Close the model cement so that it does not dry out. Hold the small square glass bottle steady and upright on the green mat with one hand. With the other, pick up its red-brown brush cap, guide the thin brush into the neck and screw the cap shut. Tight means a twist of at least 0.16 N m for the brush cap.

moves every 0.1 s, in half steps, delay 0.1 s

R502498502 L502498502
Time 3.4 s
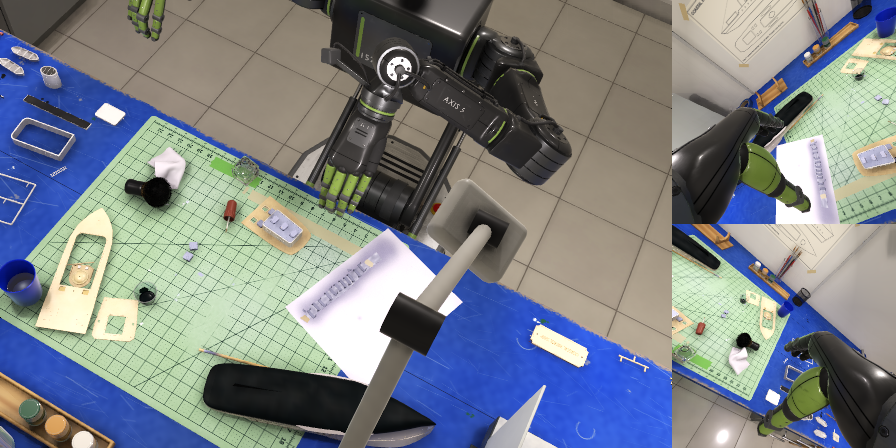C559 R449757510500600500452500412096t515488623i521606624m504606625r487607622l472604602e437766574 L528763427500600500548500588096t515512623i521394624m504394625r487393622l472396602e608748435

hold
Ri501500500r500489501l500498501
Ri502500500m501500500r500458494l502476507
Rm502500500r502437467l506446496 L504498499
Rm502500500r503451448l507440468
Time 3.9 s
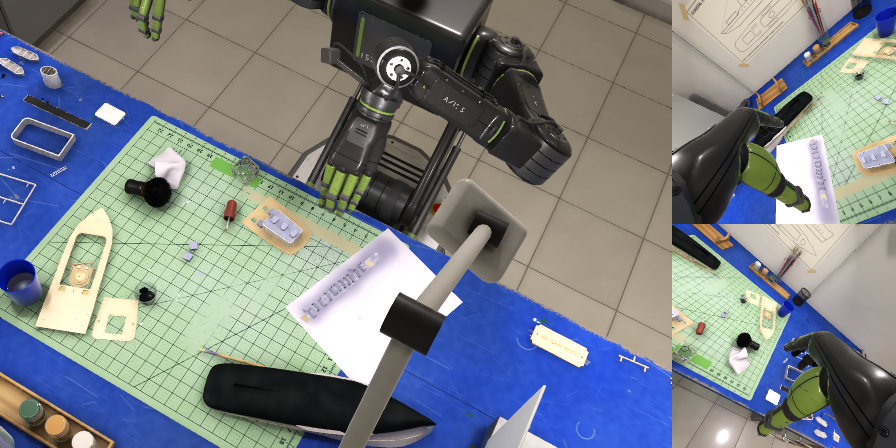C559 R449757510500600500452500412096t515488623i523605624m505606625r488560612l474574609e437766574 L528763427500600500548500588096t515512623i521394624m504394625r487393622l472396602e608748435

Ri501500500l505464455
Rl501491466
Rl500501485
Rr500501495
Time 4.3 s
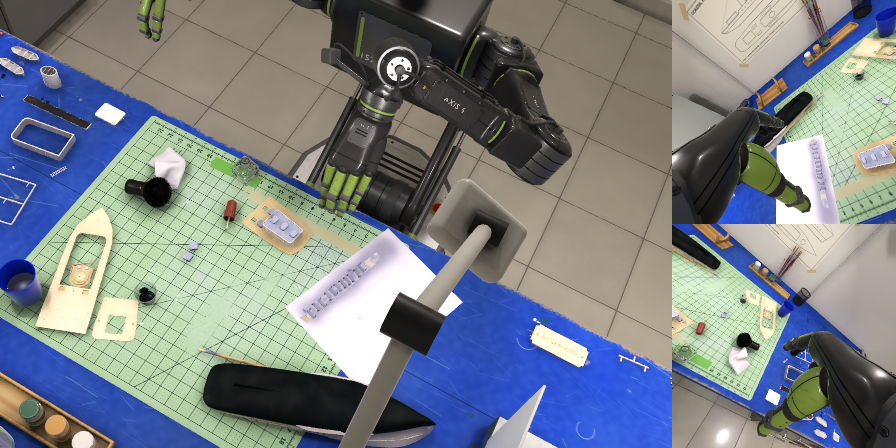C559 R449757510500600500452500412096t515488623i524605624m506606625r490539570l479539562e437766574 L528763427500600500548500588096t515512623i521394624m504394625r487393622l472396602e608748435

Rl500500497
Li501500500r500511501l500502501
Li502500500m501500500r500542494l502524507
Li502500500m502500500r502563467l506554496
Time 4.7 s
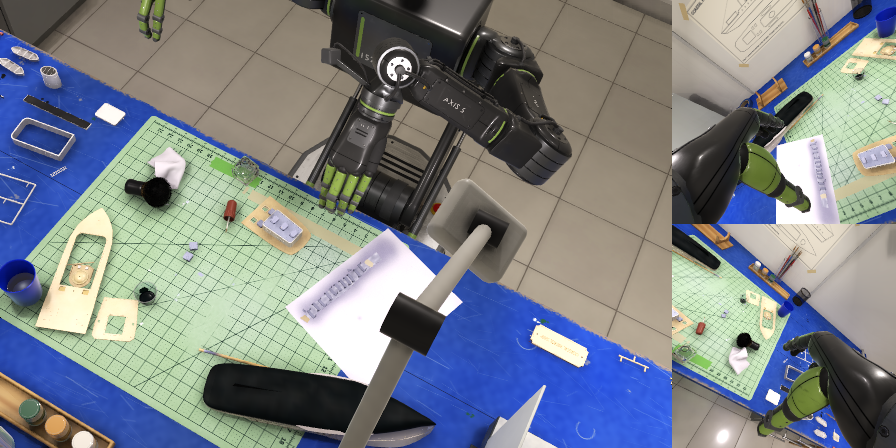C559 R449757510500600500452500412096t515488623i524605624m506606625r490540566l478539559e437766574 L528763427500600500548500588096t515512623i522395624m504394625r487412622l472404606e608748435

Lr503549448l507560468
Lr502521458l505536455
Ll501509466
Ll500499485
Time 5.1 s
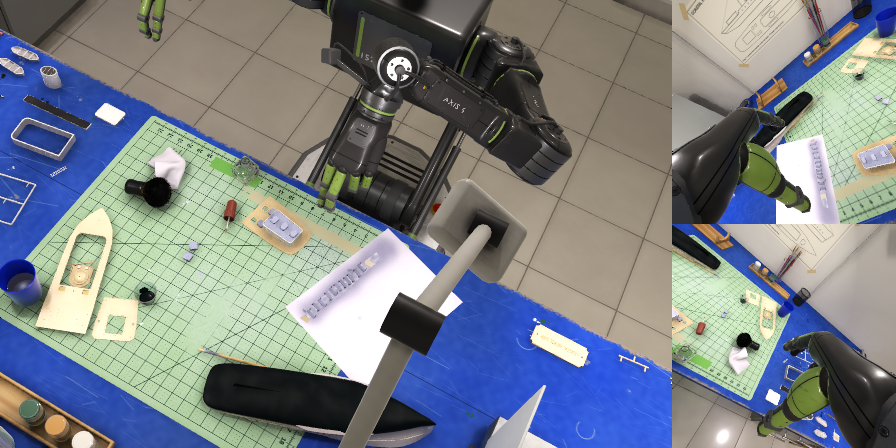C559 R449757510500600500452500412096t515488623i524605624m506606625r490540566l478539559e437766574 L528763427500600500548500588096t515512623i523394624m506394625r490461571l479462565e608748435

Lr500500498
R504498499 L502498502r500500498
R503498497500498502500t500501500m500499500 L502500502r500500498l500500498e505494503
R505502495500494502500e501498506 L501502504500500502500r500500498e507494503
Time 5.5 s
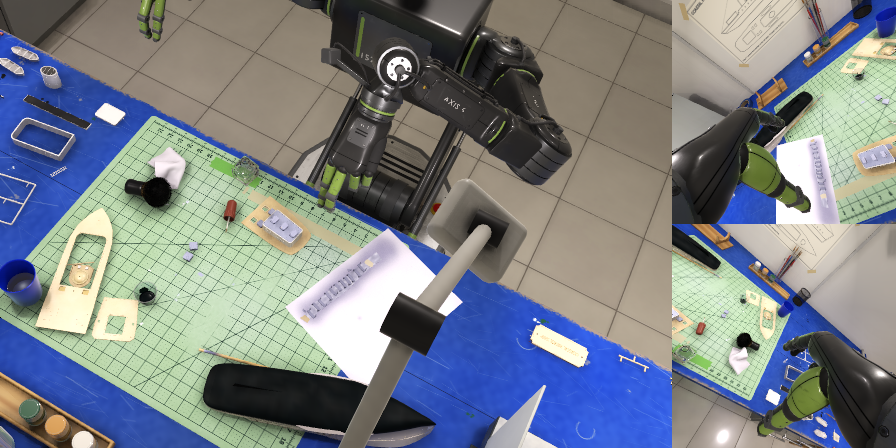C559 R449757510500600500452500412096t515488623i524605624m506606625r490540566l478539559e437766574 L528763427500600500548500588096t515512623i523394624m506394625r490461568l478461560e608747435

R507506492500492502500i500499500 L501504504501500504500t500499500i500501500m500501500e506500499
R509510492500490502500m500499500 L499506506503502505500r500499499e505506497
R512516489503486503500t500502501i500498501m500498500 L500510508503502505500r500499499
R514518487503482503500 L498512511503502505500t500499500m500501500
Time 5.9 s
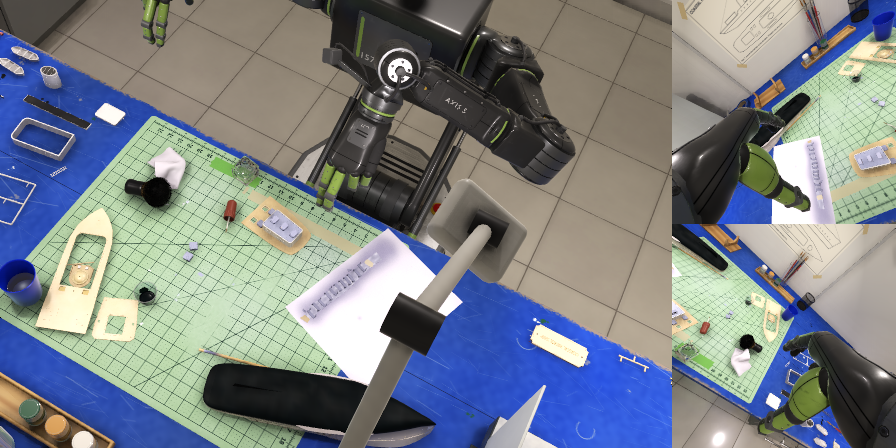C559 R450760508498600501459500409096t515489623i524604625m506605625r490540566l478539559e437766575 L527764428497600502549500587096t515511623i523396624m506395625r490460567l478461559e609748434

R515520483501480506500t500503501i500498501 L498514511504502507500t500498501i501501501m500502500
R516526480501478506500t500505501i500497501m500499500 L496516511506502509500t500499501
R518530478501474506500t500511502i500495501m500496500r500500498l501501499 L496518511506502511500t500498501i500502501m500502500
R519532475502470508500t500503501i500499500m500498500r499500500l501500500 L495520513506502511500
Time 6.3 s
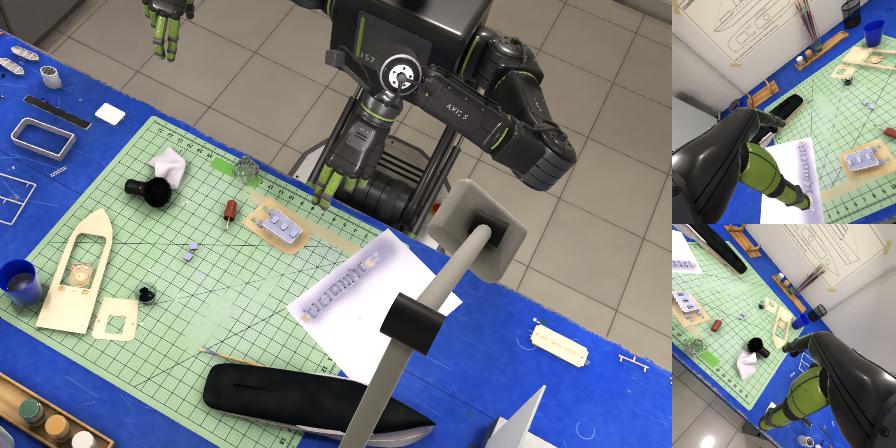C559 R453765503494600502475500403090t515496625i524600626m506602625r490540566l479539559e437768575 L526768431491599505550500587096t515510624i524397625m506397625r490460566l478461559e611751433

R521532473502468508500t500513502i500495501m500492501r500500499l500500499 L493524514506502511500t500498500
R520534471500468508500t500498499i500498499m500496500r500500501l500500501 L491524514507504513500t500496501m500502500
R520534471500466508500t500508501i500496501m500494500r500500499l500500499 L493524514509504512500t500488502i500504501m500505500r500500498l501499499
R520534471500466510500t500495498i500499499m500499500r500500501l500500501 L493524516509502512500t500498501i500501500m500502500r500500499l501500500
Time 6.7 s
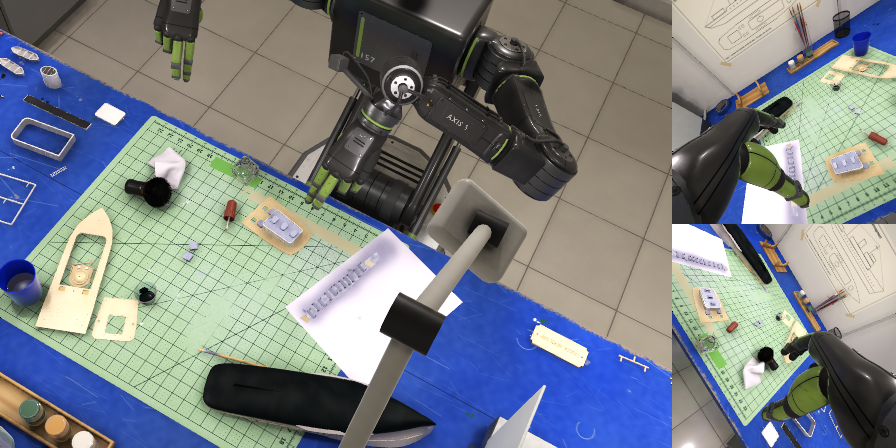C559 R456773497487599500499500400080t515501626i524596626m506596626r490540565l479539559e437771575 L523774434483598511552500585090t515504625i524399626m506400625r490460566l479461559e613757431

R522536471498466511500t500504500i500498500m500496500r500501500l501500500 L493524516507502513500t500488502i500505501m500507500r500500498l500500499
R523536473498468509500t500513500i500493500m500491499r500501498l500501498 L493524516507504513500t500504498i500501499m500501500r500500501l500500501
R523534473498468509500t500499500i500501500m500499500r500500501l501500500 L495522515509504512500t500495501i500504501m500506500r500499500l500499500
R522534471498466509500t500507500i500496500m500495500r500500499l500500499 L495524517508502510500t500506498i500500499m501499500r500500501l500500501
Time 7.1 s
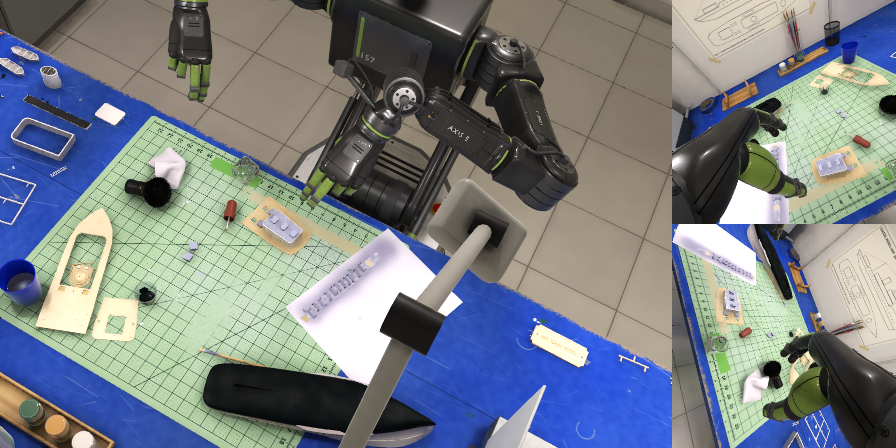C559 R460781491481598496524500403066t515509626i524592626m506589625r490541565l479540558e436774573 L521779438474595517554500584082t515500626i523402626m506404625r490460566l479461559e615763430

R519536474497466507500t500494498i500500499m500501500r500500501l500499502 L495526517506502511500t500495500i500503500m500505500r500500499l501500500
R519536475495468507500m500499500r500500501l500500501 L495524515507504513500t500503498i500500499m500498500r500500501l500500501
R521536475495468507500t500494499i500502499m500499500 L495522515509504512500t500493501i500504501m500506500r500500499l500500499
R521536473495466507500t500509500i500495500m500492499r500500499l500500499 L495522515509502512500t500504499i500499500m500499500r500500501l500500501
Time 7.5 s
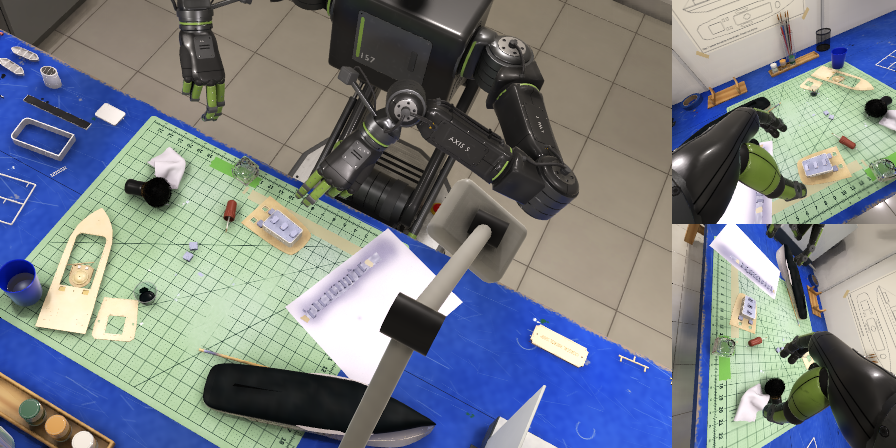C559 R464789485477597488547500412071t515504624i524592625m506589625r490540566l479539559e436777571 L519784441467592522556500583078t515498625i523405626m506406625r490460566l478461559e617769429

R519536474493466508500t500504500i500495500m500497500r499500500l501500500 L495524513509502512500t500503499m500499500
R519536475493466508500i500495500m500499500r500500501 L495524515508504510500t500502499i500499499m501500500l501500500
R519536475493468508500t500505500i500496500m500496500r500500499l500500499e500508490 L494524518508504510500t500489501i500505501m500508500r500500498l500500498
R519536474493468508500t501515499i500493500m500491499r500500497l500500498 L494522518509502512500t500499500i500499500m500501500r500500499l500501500
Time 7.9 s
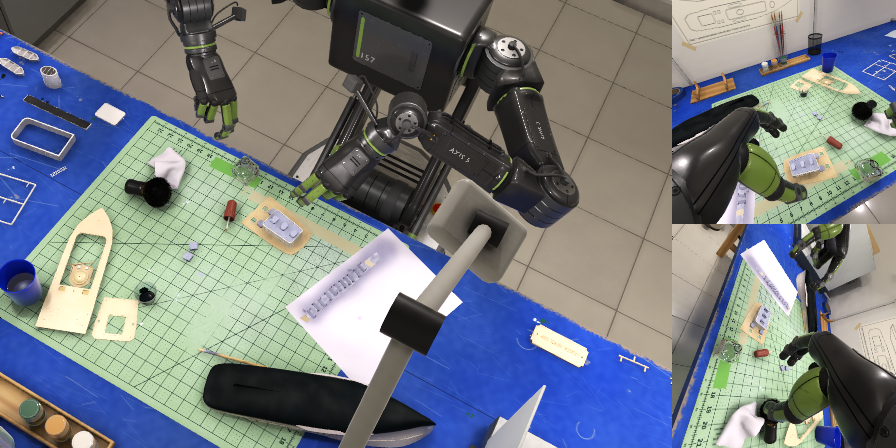C559 R468797479476595478567500426060t515510625i523585625m506584625r490540566l479539559e436780569 L517790445460587529558499582075t515497625i523406626m507409625r490460566l479461559e620775429

R517536472493466506500t500506500i500496500m500497500r500500499l500500501 L494522518507502513500t500490500i500504500m500504500r500500499l500500499
R517538472493466506500t501513498i500491499m500494499r500500499l500500499 L494524518507504513500t500503499i500501499m500498500r500500501l500500501
R516538470493468506500t499496500i500498500m500501501r500500502l500500501 L492526518508504510500t500502499i500502499e509524502
R517538472493468506500 L493524516508502510500i500501500m500499500
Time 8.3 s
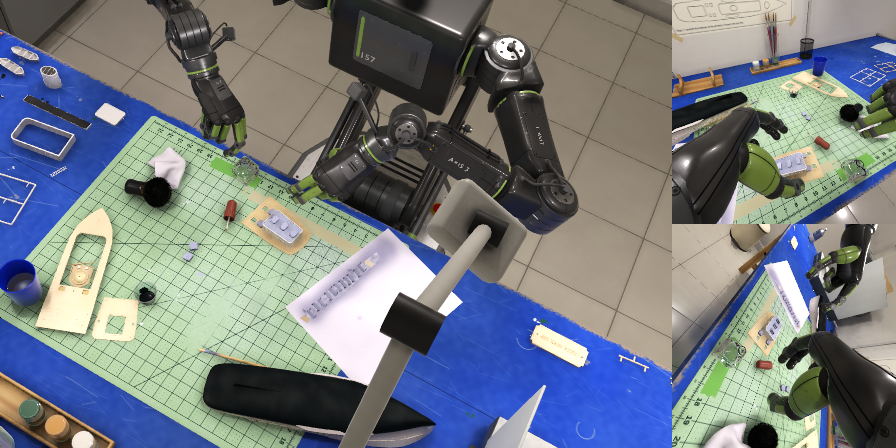C559 R471806472479592468583500445040t516522624i523577625m506577625r490540564l478539558e436784564 L514795448453581535559500580071t515495625i523408625m506410625r490460566l478461559e622781430

R517538474491466504500t499494501i500500501m500500501 L495524513509502512500t500501500m500501500
R517538476493468504500i500499500 L494526511508502510500i500502500
R515534476493470504500t500501500 L493522514508504510500t500499500i501500500
R513530477493472504500t500504500i500498500m500498500 L493518514506504509500t500496500m500501500
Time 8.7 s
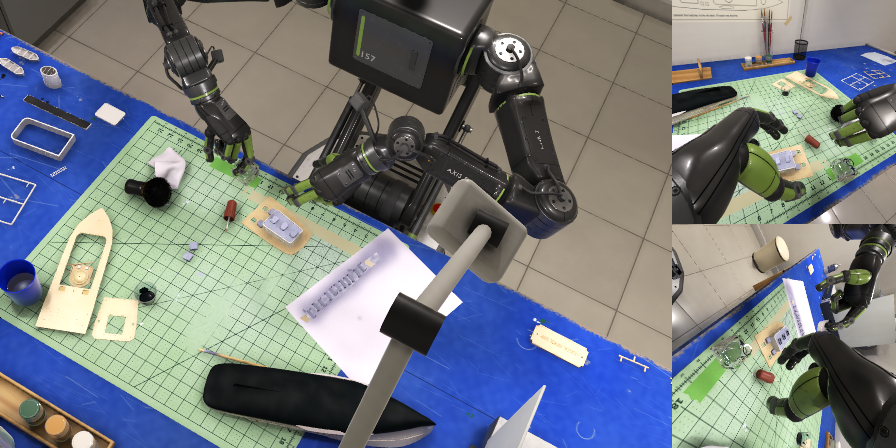C559 R474814466485590458594500466046t515516625i523577625m506577626r490540566l478539559e436788559 L512800451448575541561500579071t515496624i524410626m506411625r490460566l478461560e623787430

R512526481492476502500t501509499i500496500m500496499r500500498l501500499 L497516513506502509500t500488500i500503500m500505499r500500498l501500498
R513522485494480501500t500505499i500498499m500497499r500501500l501500500 L497514513506502507500t500496500i500502500m500502500r500500499l501500500
R514516487496482501500t500499500i500499500m500499500r500500501 L496512509506502507500t500503500i500502500r500500501
R510514490496486501500l500500501 L497510507i500501500l500500501
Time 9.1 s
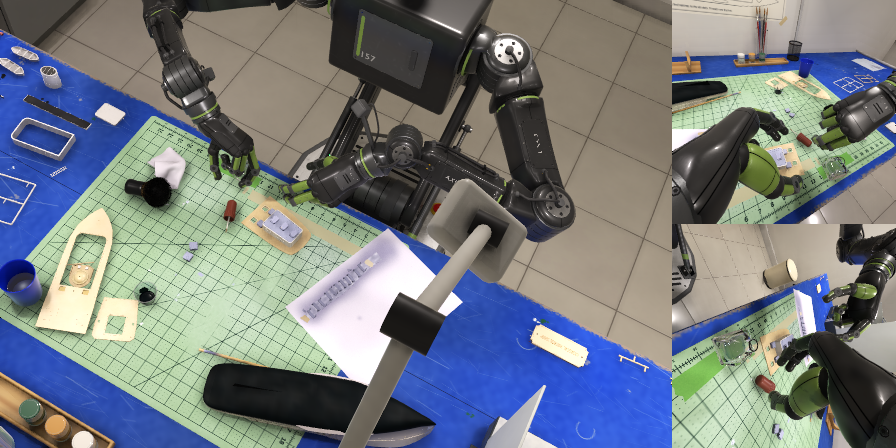C559 R477819462492588453598500482037t515522624i523575625m506574625r490540566l479539559e437792555 L511804454445570545563500578063t515490625i524412626m506413625r490460565l479461559e624791431

R505512493496490501500 L499508504503500503500r500500501
R503506495498492500500 L499504506503500503500t500501500
R503502495500494500500 L501502504
R502500498 L500500502
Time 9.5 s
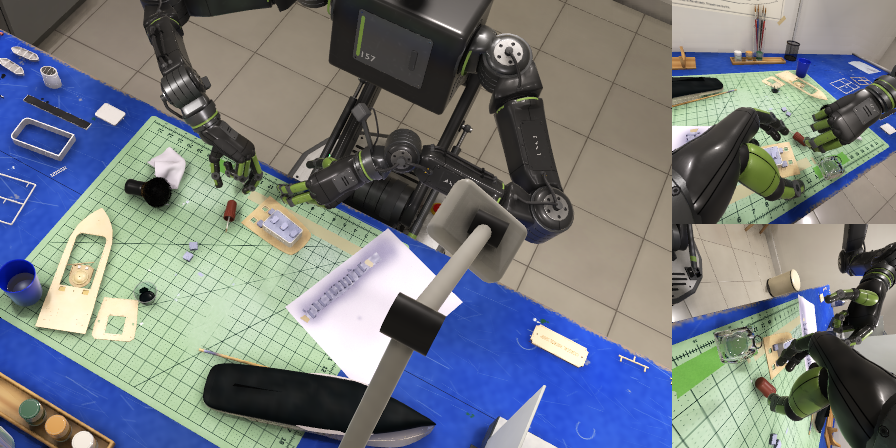C559 R478822460495587451599500489040t515519624i523575625m506574625r490540566l479539560e438794553 L510805455443568546563500578066t515494625i524412626m506413625r490460566l479461560e625793432

hold
hold
R502498502498500500500
hold
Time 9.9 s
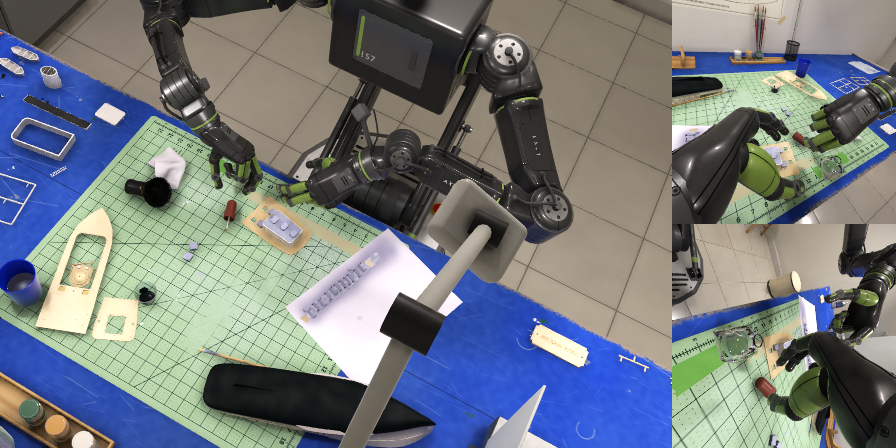C559 R478822460495587450599500489040t515519624i523575625m506574625r490540566l479539560e438794553 L510805455443568546563500578066t515494625i524413626m506413625r490460566l479461560e624793432

hold
hold
hold
R502496502 L504496501
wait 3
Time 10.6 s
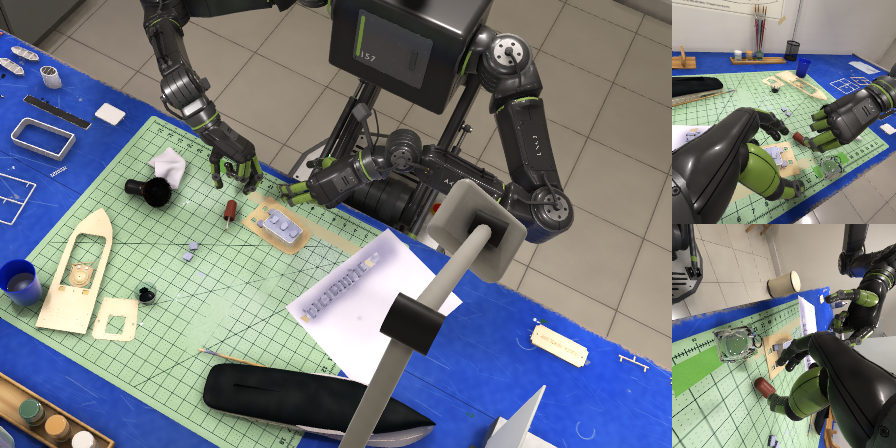C559 R478821460495587450599500489040t515519624i523575625m506574625r490540566l479539560e438794553 L510805455443568546563500578066t515494625i524413626m506413625r490460566l479461560e625793432

R502500500
R502504498t500501500i500499500
R501510496m500499500
R501516494
R500518492t500506499i500497499m500497499r500500499l500500499
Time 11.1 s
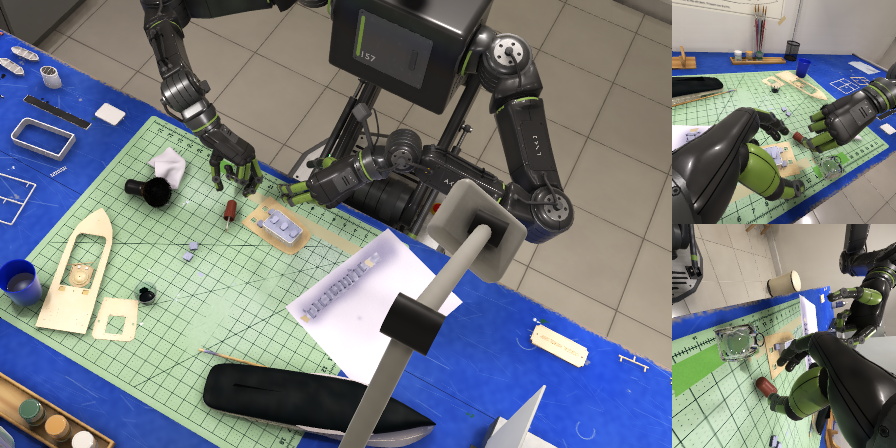C559 R478824459495587450599500489039t515520624i523574625m506574625r490540566l479539560e438795553 L510805455443568546563500578066t515494625i524413626m506413625r490460566l479461560e625793432

R500520490t500502500i500497500m500498500r500500499l501500500
R500520490t501508498i500496499m500496499l500500499
R500522490t500500501i500499500m500499500r500500501l500500501
R498520488t500505500i500498500m500498500r500500499l500500499
